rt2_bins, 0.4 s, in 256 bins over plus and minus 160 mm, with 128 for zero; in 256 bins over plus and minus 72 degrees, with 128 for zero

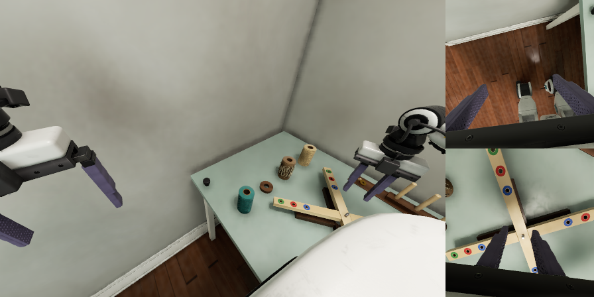R 175 -572 149, -1 5 -100, -95 -32 -1, 46. L 398 130 297, 0 0 -100, 0 -100 0, 128. Base. Head -30 39. Camera 144 -42 569, 67 -39 -63, -50 -87 0

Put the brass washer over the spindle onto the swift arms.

0 130 97 167 133 130 85 158 128 128 128 128 128 128 0 128 128 128 128 128
